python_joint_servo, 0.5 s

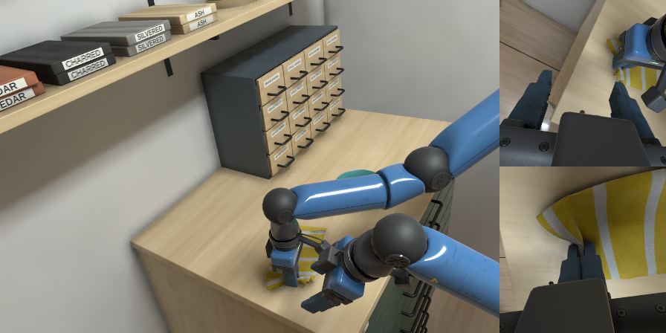R joints -1 51 45 -2 -97 29, 700 -206 914, -1 -3 -100, -47 -88 3, 6. L joints -19 36 89 15 -87 -2, 680 -56 1048, 47 -44 -76, -49 -85 19, 70. Torso joints 677. Camera 790 439 1633, -5 -85 -52, -98 15 -15
right.servo_j([-0.024, 0.886, 0.790, -0.027, -1.692, 0.505])
right.gripper.move(0.006)
left.servo_j([-0.339, 0.627, 1.548, 0.261, -1.520, -0.040])
left.gripper.move(0.070)
torso.move(0.677)

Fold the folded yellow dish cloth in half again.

right.servo_j([0.095, 0.782, 1.182, 0.163, -1.899, 0.449])
right.gripper.move(0.005)
